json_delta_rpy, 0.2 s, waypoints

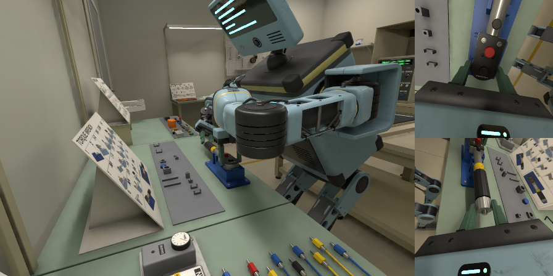R 325 -266 56, 31 82 -49, 85 0 53, 33. L 330 11 71, 0 1 -100, -100 0 0, 56. Base. Camera 631 651 368, -31 -91 -28, -94 34 -6

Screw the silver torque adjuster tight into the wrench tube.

{"right": {"position": {"x": -0.9, "y": 0.3, "z": -0.2}, "rotation": {"roll": -0.1, "pitch": 9.5, "yaw": 0.0}, "grip": 0.00}, "left": {"position": {"x": -0.2, "y": -0.4, "z": -0.1}, "rotation": {"roll": -0.3, "pitch": 0.1, "yaw": 0.5}, "grip": 0.42}, "base": {"forward": 0.1, "left": -0.4, "turn_left": 0.0}}
